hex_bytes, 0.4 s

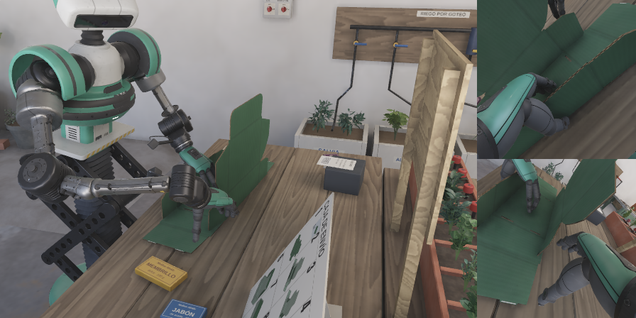R -70 567 876, 0 99 15, 55 -13 82, 96, tips 15 -12 123, 21 106 124, 4 106 126, -12 107 121, -28 102 103. L -126 608 1119, 1 100 0, -83 1 55, 69, tips 18 -19 124, 21 -104 125, 4 -102 126, -13 -105 122, -28 -102 104. Base. Camera 1406, 0 41 91, 100 0 0

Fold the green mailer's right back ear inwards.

9397B385E842880AB20008008008008008008008008008008008008008008008008008008008008008004BF800800800800800800800800800800800800800800800800800800
